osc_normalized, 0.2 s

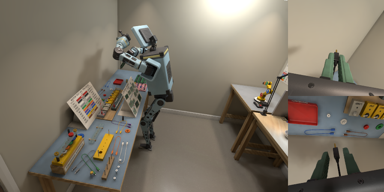R 474 -110 293, 46 28 -84, -50 87 1, 32. L 539 -146 615, 77 -58 -25, -57 -81 15, 11. Base. Camera -293 1702 995, 20 -85 -49, -96 -28 8

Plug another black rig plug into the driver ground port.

[0.025, 0.014, -0.027, 0.000, 0.000, 0.000, 0.42, 0.000, 0.000, 0.000, 0.000, 0.000, 0.000, 1.00, 0.000, 0.000, 0.000]
